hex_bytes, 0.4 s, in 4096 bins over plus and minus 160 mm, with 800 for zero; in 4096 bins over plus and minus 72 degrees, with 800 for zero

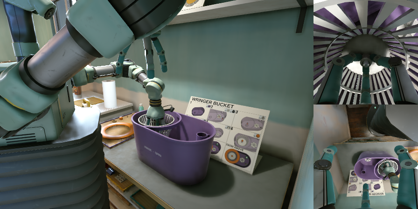R -35 53 508, 0 100 0, -25 0 97, 142, tips 0 -82 147, 71 41 147, -71 41 147. L -7 404 818, 1 100 1, 77 -1 -64, 22, tips 0 20 145, 17 -9 145, -16 -9 145. Base. Camera 1332, 0 29 96, 100 1 0

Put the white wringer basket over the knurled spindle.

8008008008008008000008008008008008008008008008008087FB802800800800CA48008D08508F177386F72677F862800800800
